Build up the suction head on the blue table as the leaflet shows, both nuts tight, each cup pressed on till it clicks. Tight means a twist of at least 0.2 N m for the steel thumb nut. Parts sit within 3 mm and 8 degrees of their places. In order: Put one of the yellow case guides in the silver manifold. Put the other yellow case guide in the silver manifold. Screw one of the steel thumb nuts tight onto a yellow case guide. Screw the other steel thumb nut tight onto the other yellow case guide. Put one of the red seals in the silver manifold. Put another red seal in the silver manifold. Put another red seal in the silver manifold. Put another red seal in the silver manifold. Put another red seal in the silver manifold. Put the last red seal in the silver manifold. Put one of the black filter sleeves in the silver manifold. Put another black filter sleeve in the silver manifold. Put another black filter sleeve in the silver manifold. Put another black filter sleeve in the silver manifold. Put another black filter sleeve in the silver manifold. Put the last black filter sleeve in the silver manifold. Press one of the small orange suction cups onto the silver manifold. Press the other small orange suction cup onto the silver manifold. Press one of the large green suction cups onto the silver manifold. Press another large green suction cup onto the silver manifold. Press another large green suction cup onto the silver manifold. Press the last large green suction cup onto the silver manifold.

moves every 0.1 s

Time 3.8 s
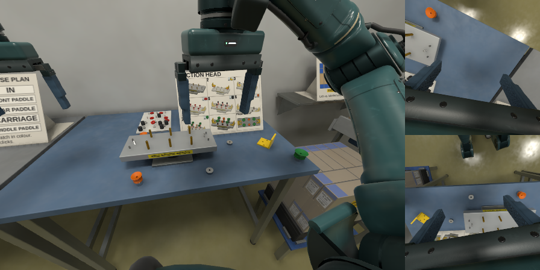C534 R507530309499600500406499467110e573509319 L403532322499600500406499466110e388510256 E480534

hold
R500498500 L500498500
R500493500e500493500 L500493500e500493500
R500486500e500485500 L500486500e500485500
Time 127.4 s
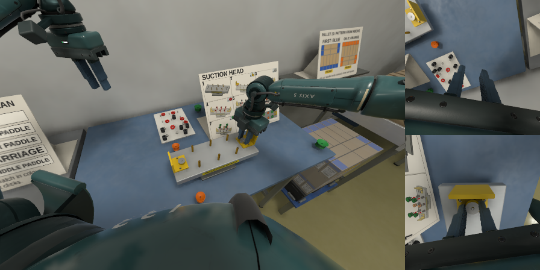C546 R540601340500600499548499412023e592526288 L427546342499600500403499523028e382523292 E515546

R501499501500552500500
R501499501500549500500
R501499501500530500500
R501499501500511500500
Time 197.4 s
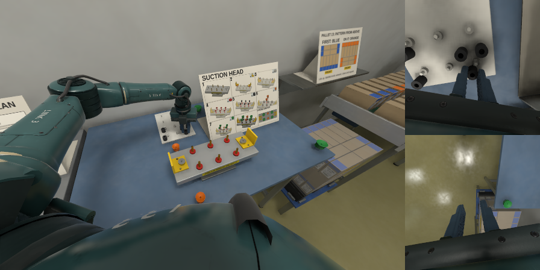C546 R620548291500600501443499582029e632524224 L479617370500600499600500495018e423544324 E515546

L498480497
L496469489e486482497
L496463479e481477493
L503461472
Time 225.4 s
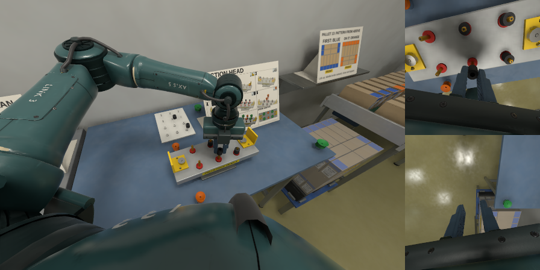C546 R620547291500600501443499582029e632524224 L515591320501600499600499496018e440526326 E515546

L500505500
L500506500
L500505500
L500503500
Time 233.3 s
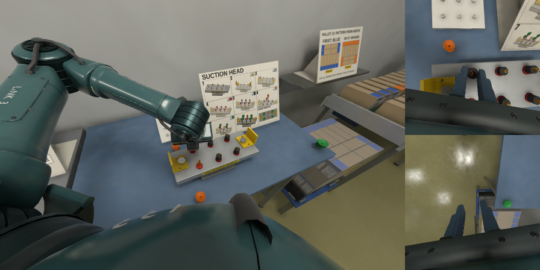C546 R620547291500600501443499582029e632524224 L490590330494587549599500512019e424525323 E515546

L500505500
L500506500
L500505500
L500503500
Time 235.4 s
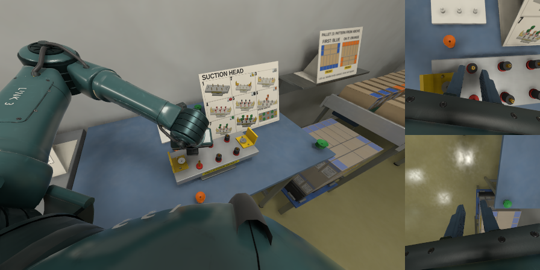C546 R620547291500600501443499582029e632524224 L490593327495587549599500511029e425527324 E515546

L489483515496507502500
L483490533495509502505
L479497543495510501500
L479501545495511501497
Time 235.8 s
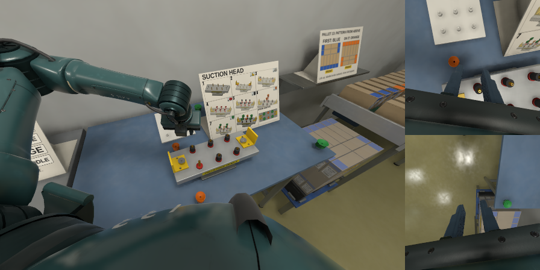C546 R620547291500600501443499582029e632524224 L484587339499590543600502499034e411525318 E515546

L479505546495512502500
L479507546495512502500
L479509545495512501500e489505494
L480511545495512501500e494504497
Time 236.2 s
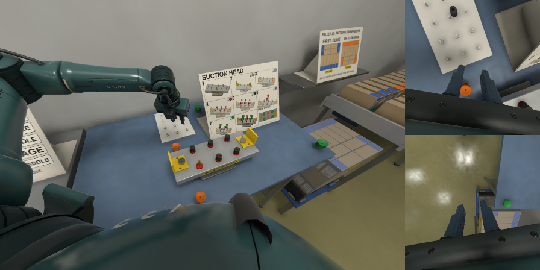C546 R620547291500600501443499582029e632524224 L474591362504594534598503478031e404528314 E515546

L481513546496512501500e502505502
L482514547496512501500
L482516546496512500500
L483518544496513500500
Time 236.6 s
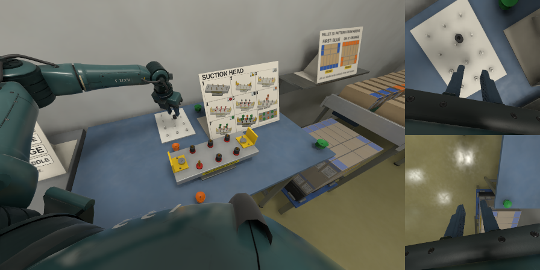C546 R620547291500600501443499582029e632524224 L465598382509596526592502461031e406531316 E515546

L485521542497513500500
L488523538497512500500
L492522527498509500500
L498518515499506499500
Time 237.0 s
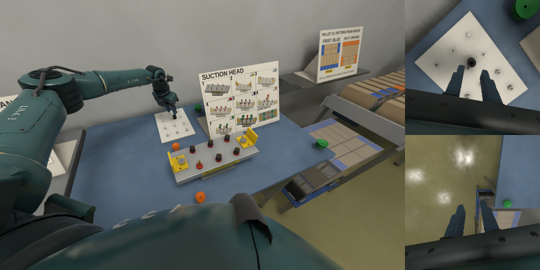C546 R620547291500600501443499582029e632524224 L460607397513597520585499447031e415538321 E515546

L501510506
hold
hold
hold
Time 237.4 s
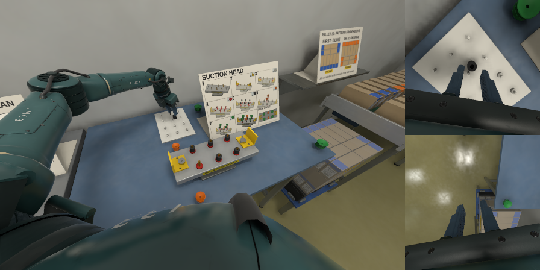C546 R620547291500600501443499582029e632524224 L461609397514597520584499446031e417540322 E515546

L501509502
L502516504
L502517503
L501512503
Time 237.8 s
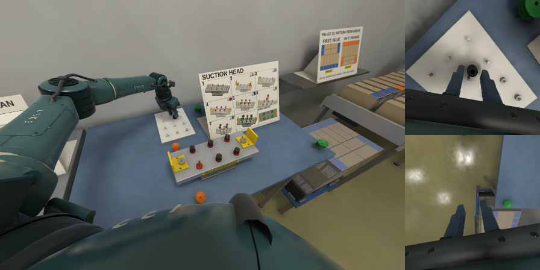C546 R620547291500600501443499582029e632524224 L461614399514597520584499446031e420543323 E515546

L501507502
hold
L500501500
L500501500500500501469
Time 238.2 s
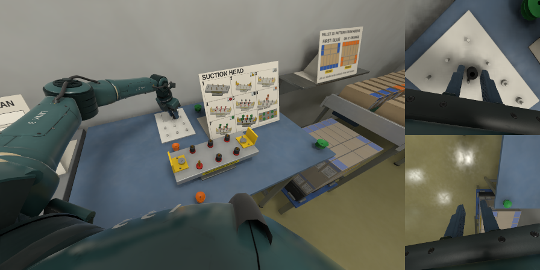C546 R620547291500600501443499582029e632524224 L462616399514597520584499446031e421544323 E515546

hold
hold
L499499500
hold
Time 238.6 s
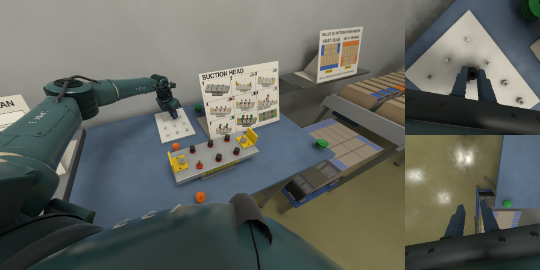C546 R620547291500600501443499582029e632524224 L462616399513597520584500446019e421544323 E515546

hold
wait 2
L500491500
L500480498
L503468493
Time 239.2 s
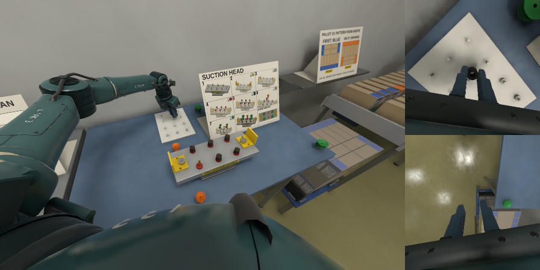C546 R620547291500600501443499582029e632524224 L462612399513597520584500446019e420542323 E515546

L506461485
L510460476
L514464467
L517471461
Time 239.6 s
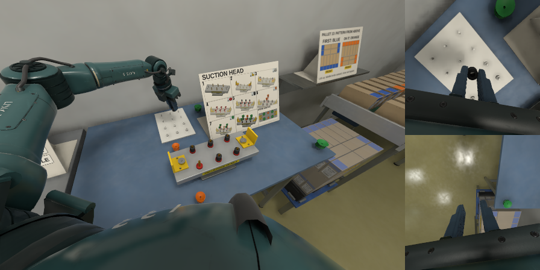C546 R620547291500600501443499582029e632524224 L466595389513597520584500446019e412533319 E515546

L518477458e484484490
L519481456e487486491
L520484454e488488491
L520487453
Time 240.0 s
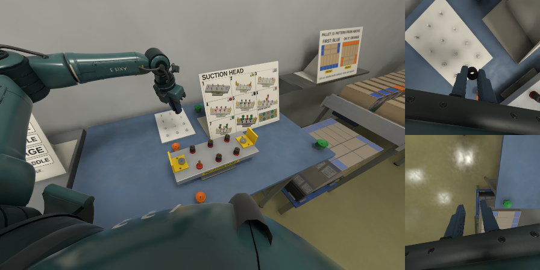C546 R620547291500600501443499582029e632524224 L474586370513597521584500446019e405527315 E515546

L520489452
L521492452
L521494452
L521495452
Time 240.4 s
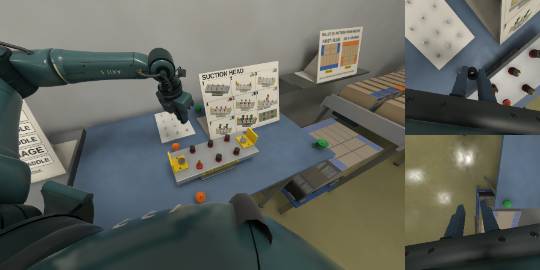C546 R620547291500600501443499582029e632524224 L483582349513597520584500446019e404524314 E515546

L521497452e507490503
L521501452
L521503452
L520507453
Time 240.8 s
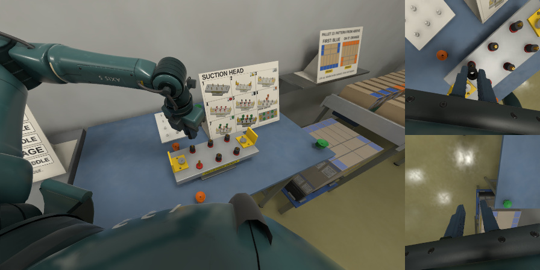C546 R620547291500600501443499582029e632524224 L492582328513597520584500446019e410520316 E515546

L518511457
L513516469
L508517482
L503515492
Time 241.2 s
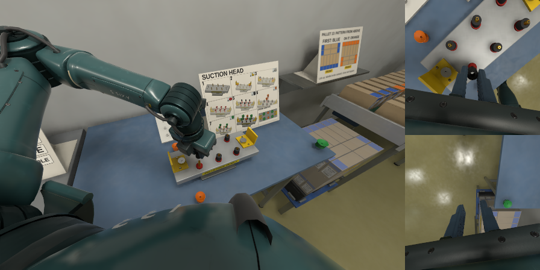C546 R620547291500600501443499582029e632524224 L497588314513597520584500446019e419521321 E515546

L501510498e502502502
L500505500
hold
hold
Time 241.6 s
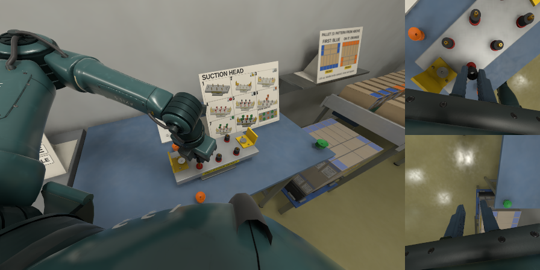C546 R620547291500600501443499582029e632524224 L498591313513597520584500446019e420522321 E515546

hold
L500501501
L500502501
L500503501
L500504500
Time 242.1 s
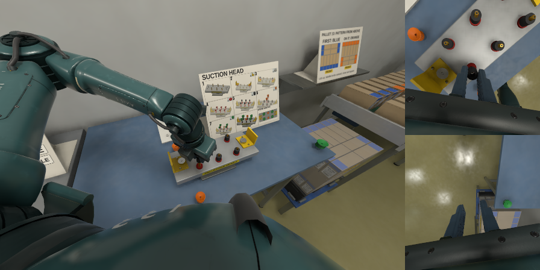C546 R620547291500600501443499582029e632524224 L498592313513597520584500446019e420523321 E515546

L500505500
L500505500
L500503500
hold
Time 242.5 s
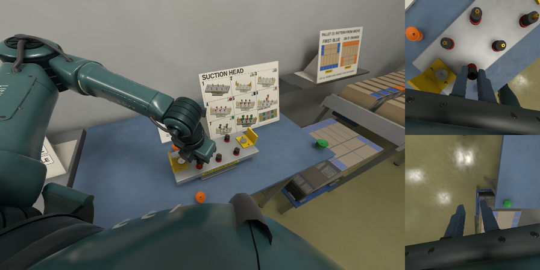C546 R620547291500600501443499582029e632524224 L498593313513597520584500446019e420524322 E515546

hold
L499507500
L499514500
L500514500
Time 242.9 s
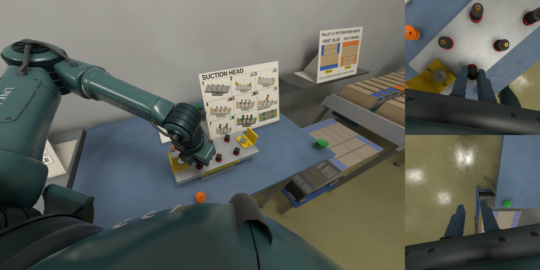C546 R620547291500600501443499582029e632524224 L497597313513597520584499446019e420526322 E515546

L500510500
L499506500
L499503500500500500515
L499501500500500500510
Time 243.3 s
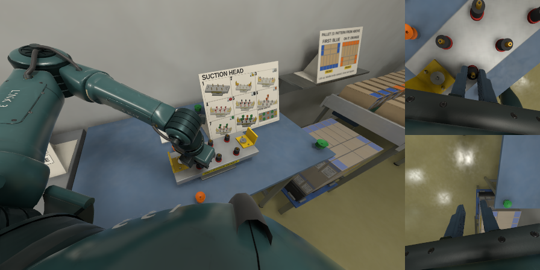C546 R620547291500600501443499582029e632524224 L497600313513597520584500446024e421528323 E515546

hold
hold
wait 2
L499491499
L498481497
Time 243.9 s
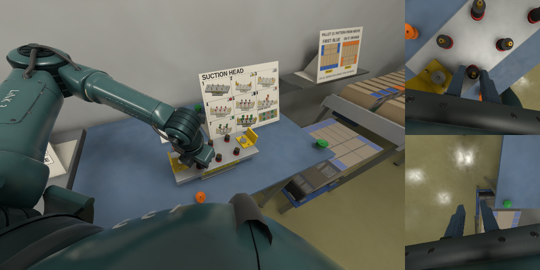C546 R620547291500600501443499582029e632524224 L497599313513597520584499446029e420527322 E515546

L494474498498497500500e492483493
L489471502496493500500
L481478515495488500500
L474489529493485501519
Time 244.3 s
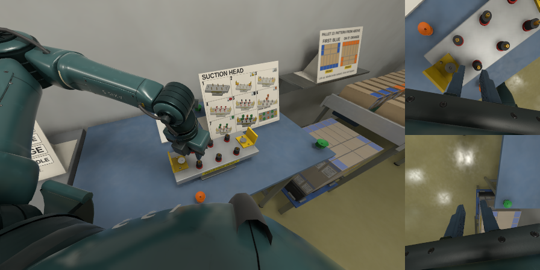C546 R620547291500600501443499582029e632524224 L492587315512598517589497455029e413521318 E515546

L470501536493485501500
L471510538493484502500
L472518537493483502500
L474523536494484502500
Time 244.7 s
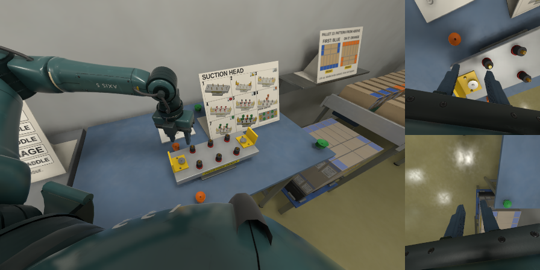C546 R620547291500600501443499582029e632524224 L481589330507599508597495476048e403526313 E515546

L477529532495484503500e497509500
L482532525495485503500
L489528516496489503500
L495521507498492502500
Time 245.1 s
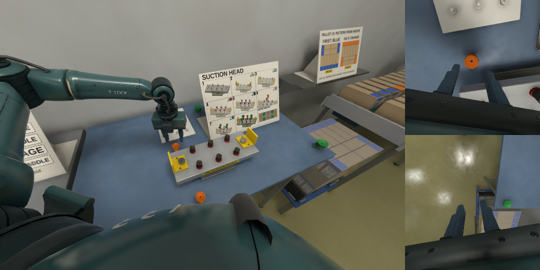C546 R620547291500600501443499582029e632524224 L472602342502600500600498499048e403531314 E515546

L498511502
hold
L500500500
hold
L501502500
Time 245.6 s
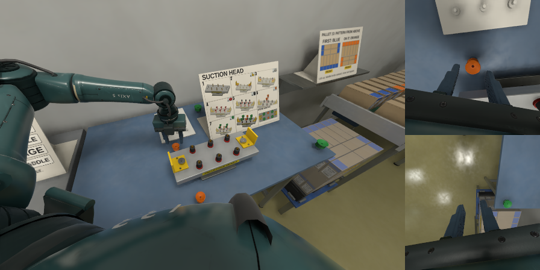C546 R620547291500600501443499582029e632524224 L471606343501600500600499504048e404532315 E515546

L501510500
L500519499
L500519500
L500514500
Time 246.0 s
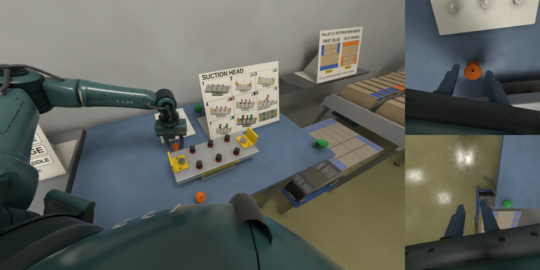C546 R620547291500600501443499582029e632524224 L471613343501600500600499504048e405535316 E515546

L500508500
L500504500
hold
hold
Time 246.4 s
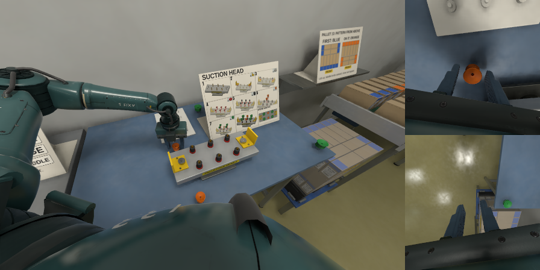C546 R620547291500600501443499582029e632524224 L471615343501600500600499504048e405536316 E515546

L500500500500500500460
L500500500500500500460
L500500500500500500460
L500500500500500500465
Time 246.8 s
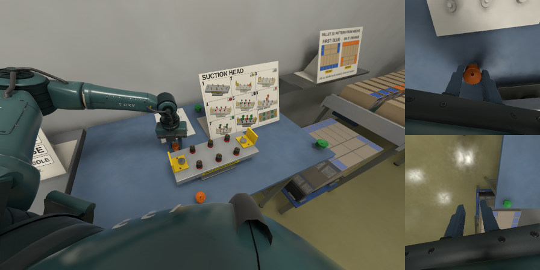C546 R620547291500600501443499582029e632524224 L471615343501600500600499504031e405536316 E515546

hold
hold
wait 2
L500490500
L502479500
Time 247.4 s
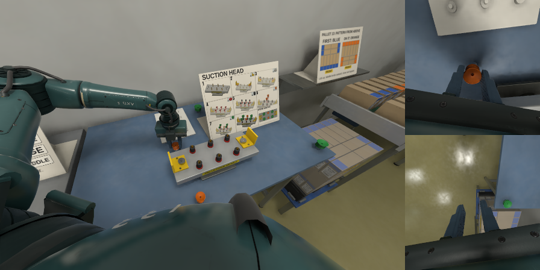C546 R620547291500600501443499582029e632524224 L471612343501600500600499504031e405535316 E515546

L507467499
L515459498e508481503
L526459495e516478507
L535463493
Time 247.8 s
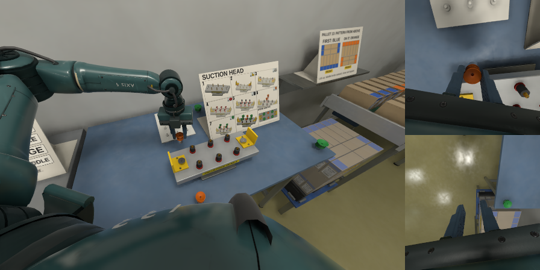C546 R620547291500600501443499582029e632524224 L477597342501600500600499504031e408528317 E515546

L542469493
L546474493
L547480492
L545486492
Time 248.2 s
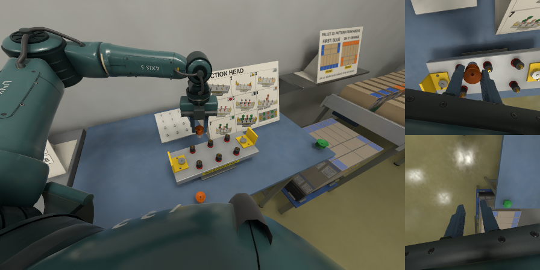C546 R620547291500600501443499582029e632524224 L500584338500600500600500504031e424522323 E515546

L535497494
L522506497
L510509499
L503509500
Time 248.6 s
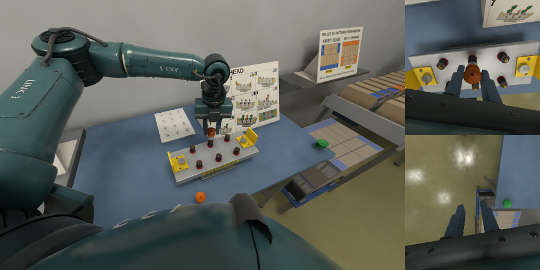C546 R620547291500600501443499582029e632524224 L508586337501600500600499504031e434522325 E515546

hold
L500502500
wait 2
L499501500
L499502500501500500500
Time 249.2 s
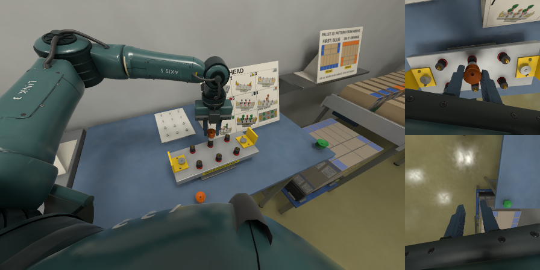C546 R620547291500600501443499582029e632524224 L508588337501600500600499504031e434523325 E515546

L499503500
L499504500
L500505499
L500505499
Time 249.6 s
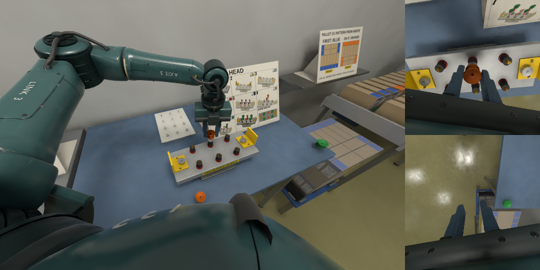C546 R620547291500600501443499582029e632524224 L508589337501600501600499504031e434524325 E515546

L500504500
hold
hold
hold
L500503500
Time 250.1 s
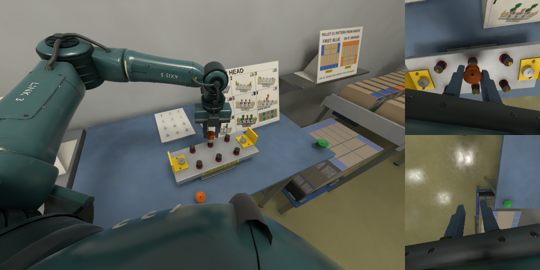C546 R620547291500600501443499582029e632524224 L508590337501600501600499504031e434524325 E515546

L500507500
L500508500
L499510500
L499510500
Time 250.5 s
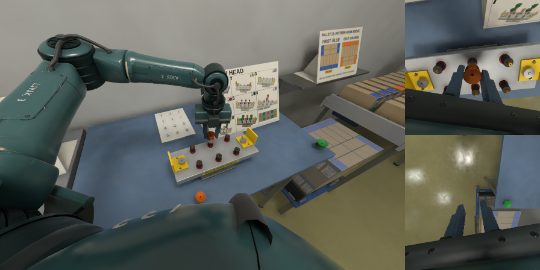C546 R620547291500600501443499582029e632524224 L508591337501600501600499504031e434525326 E515546

hold
L499506500499500501500
L499502500
L499500500
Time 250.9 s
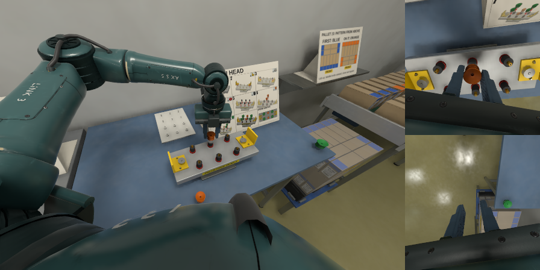C546 R620547291500600501443499582029e632524224 L508591337501600501600499504031e434524325 E515546

L499499500
L499498500
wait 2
L499500500
L499501500500500501515
L499501500500500501511
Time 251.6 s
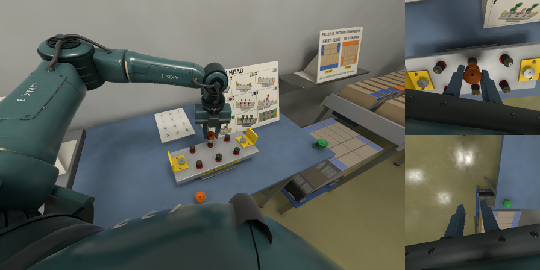C546 R620547291500600501443499582029e632524224 L508591337501600501600499504031e434525325 E515546

hold
hold
hold
hold
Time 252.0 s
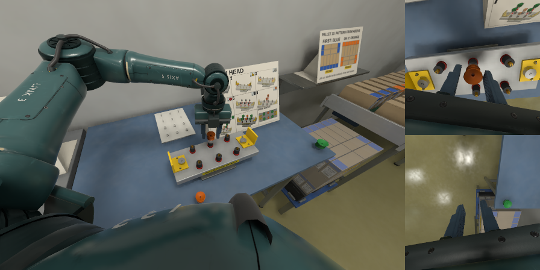C546 R620547291500600501443499582029e632524224 L507591337500600501600500504042e434525325 E515546

L500491499e498491498
L500481497
L498476488
L495479477500500500506
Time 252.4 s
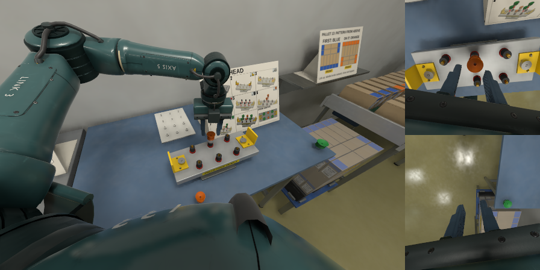C546 R620547291500600501443499582029e632524224 L507583333500600501600500504042e433520324 E515546

L492490464
L490503454
L490514451499500500500
L491520452
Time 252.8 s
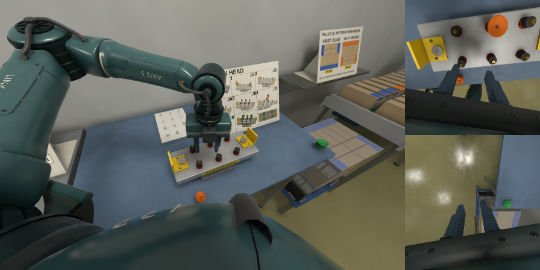C546 R620547291500600501443499582029e632524224 L503585313500600501600500504048e430518323 E515546

L491524454
L491527456
L492531461499500499500e511511504
L494533467
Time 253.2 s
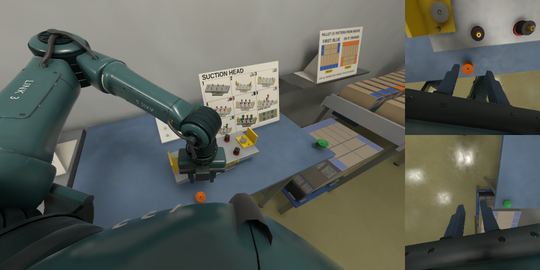C546 R620547291500600501443499582029e632524224 L499598295501600500600499504048e433522325 E515546

L496529477
L498522487
L499512495
hold
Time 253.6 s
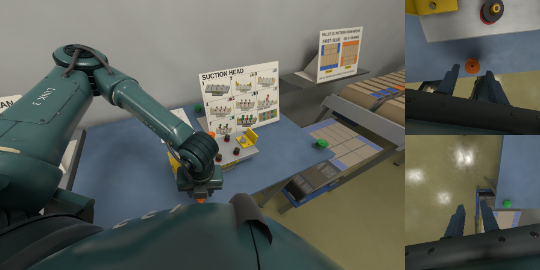C546 R620547291500600501443499582029e632524224 L498606290501600500600499504048e437528326 E515546

hold
hold
L500510501
L500520500
L500520500
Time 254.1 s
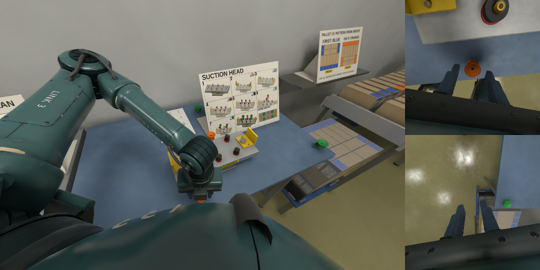C546 R620547291500600501443499582029e632524224 L498609290501600500600499504048e437531327 E515546

L500514501
L500508500
L500503500
hold
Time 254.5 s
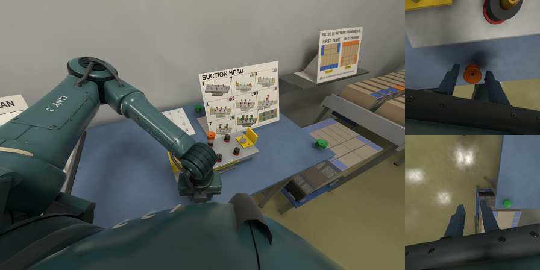C546 R620547291500600501443499582029e632524224 L498615290501600500600499504048e438534327 E515546

hold
L500500500500500500460
L500500500500500500460
L500500500500500500460
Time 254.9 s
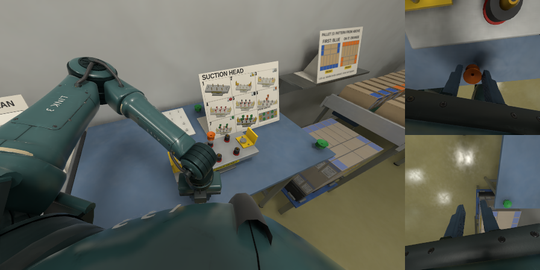C546 R620547291500600501443499582029e632524224 L498615290501600500600499504032e438534327 E515546

L500500500500500500464
hold
hold
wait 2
L500491500
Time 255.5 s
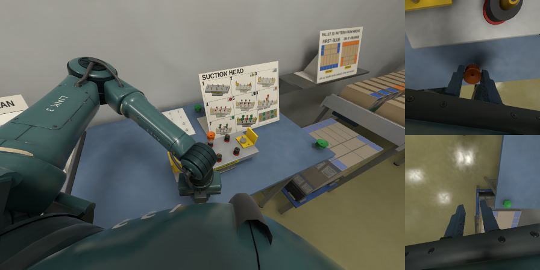C546 R620547291500600501443499582029e632524224 L498614290501600500600499504031e438534327 E515546

L500480501e498485498
L503469506e495476497
L506462512
L511460520
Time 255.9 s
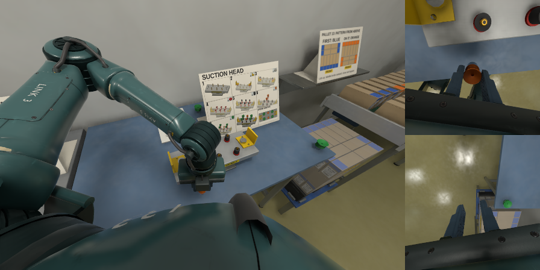C546 R620547291500600501443499582029e632524224 L500600294501600500600499504031e435525326 E515546

L516462527
L519468533
L520473537
L521479539
